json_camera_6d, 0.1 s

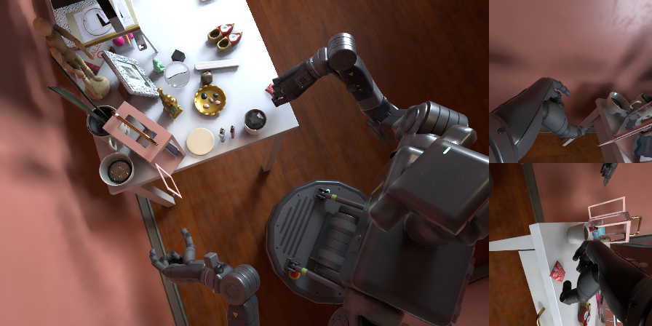R 109 -221 1035, -41 -15 90, -64 75 -16, 30, tips 16 16 107, 16 78 108, 6 43 74, -10 41 66, -21 39 60. L -190 202 870, -45 -57 69, 84 -53 12, 52, tips 15 -1 124, 15 -92 125, 6 -44 74, -10 -40 66, -21 -39 59. Camera 1005, 0 -21 -98
{"right": {"position": [0.109, -0.221, 1.035], "rotation": [0.654, 0.639, 0.405, -0.635, 0.755, -0.164], "gripper": 0.030, "thumb": [0.016, 0.016, 0.107], "index": [0.016, 0.078, 0.108], "middle": [0.006, 0.043, 0.074], "ring": [-0.010, 0.041, 0.066], "little": [-0.021, 0.039, 0.060]}, "left": {"position": [-0.190, 0.202, 0.870], "rotation": [-0.301, -0.630, -0.715, 0.839, -0.532, 0.116], "gripper": 0.052, "thumb": [0.015, -0.001, 0.124], "index": [0.015, -0.092, 0.125], "middle": [0.006, -0.044, 0.074], "ring": [-0.010, -0.040, 0.066], "little": [-0.021, -0.039, 0.059]}}

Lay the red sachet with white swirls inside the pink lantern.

{"right": {"position": [0.110, -0.219, 1.045], "rotation": [0.654, 0.639, 0.405, -0.635, 0.755, -0.164], "gripper": 0.030, "thumb": [0.016, 0.016, 0.107], "index": [0.016, 0.078, 0.108], "middle": [0.006, 0.043, 0.075], "ring": [-0.010, 0.041, 0.066], "little": [-0.021, 0.039, 0.059]}, "left": {"position": [-0.190, 0.201, 0.870], "rotation": [-0.301, -0.630, -0.715, 0.839, -0.532, 0.116], "gripper": 0.052, "thumb": [0.016, -0.001, 0.124], "index": [0.015, -0.092, 0.125], "middle": [0.006, -0.044, 0.074], "ring": [-0.010, -0.040, 0.066], "little": [-0.021, -0.039, 0.059]}}
